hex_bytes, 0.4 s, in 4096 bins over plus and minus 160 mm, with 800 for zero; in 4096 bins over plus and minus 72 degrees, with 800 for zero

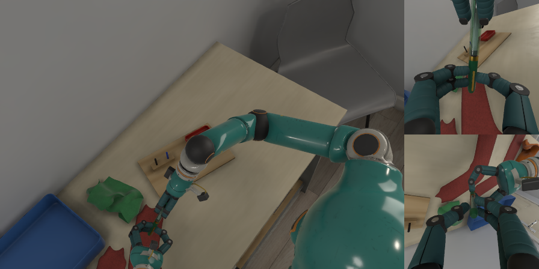R -143 1044 427, -45 84 -31, -34 -48 -81, 8, tips 0 -13 146, 12 13 147, -12 13 147. L -186 1119 404, 5 34 94, 90 40 -19, 7, tips 0 14 129, 12 -11 130, -12 -11 130. Base. Camera 2010, -3 84 54, 100 4 0

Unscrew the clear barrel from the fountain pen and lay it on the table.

7F28038018027FC56CFFF8007FE8038007B07FB800802803800800800800800800FFF800800800800800800800800800800800800
